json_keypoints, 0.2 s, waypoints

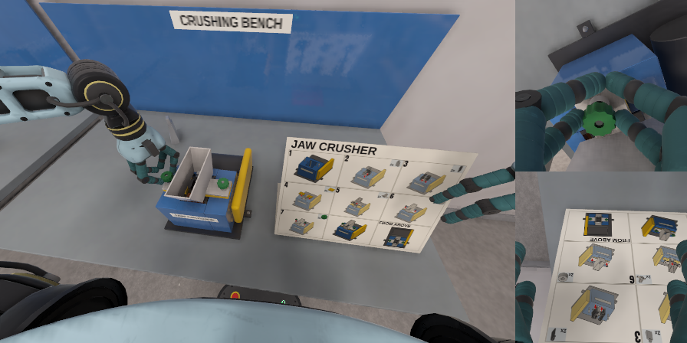R 284 -368 271, 0 0 -100, 0 100 0, 112, tips 19 -66 131, 19 66 131, -19 66 131, -19 -66 131. L 375 281 184, 0 0 -100, 89 -46 0, 0, tips 19 10 127, 19 -4 125, -19 -21 131, -19 18 130. Camera 126 7 542, 60 5 -79, 9 -100 0
{"right": {"points": [284.1, -367.6, 391.2, 283.8, -433.5, 271.2, 283.8, -301.8, 271.1], "thumb": [18.6, -65.9, 131.1], "index": [18.6, 65.7, 131.2], "middle": [-18.6, 65.7, 131.2], "ring": [-18.6, -65.7, 131.2]}, "left": {"points": [374.8, 281.2, 304.4, 384.0, 276.2, 184.4, 366.3, 285.5, 184.4], "thumb": [18.6, 9.9, 127.0], "index": [18.6, -4.1, 125.2], "middle": [-18.6, -20.6, 130.6], "ring": [-18.6, 18.4, 130.0]}}

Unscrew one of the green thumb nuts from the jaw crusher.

{"right": {"points": [284.0, -368.1, 391.0, 283.7, -433.9, 270.9, 283.7, -302.2, 271.0], "thumb": [18.6, -65.8, 131.2]}, "left": {"points": [367.5, 283.1, 305.3, 377.8, 282.4, 185.3, 357.8, 283.4, 185.3], "thumb": [18.6, 9.1, 126.6], "index": [18.6, -3.2, 124.7], "middle": [-18.6, -3.0, 123.6], "ring": [-18.6, 4.1, 124.0]}}
